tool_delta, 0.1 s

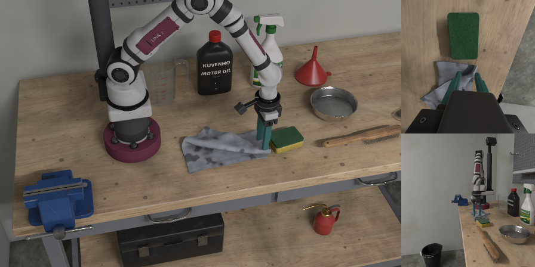R 182 1067 1087, 0 100 0, 29 0 -96, 32. Camera 1118, 0 69 72, 100 0 0

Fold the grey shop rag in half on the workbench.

R480469482501496508500
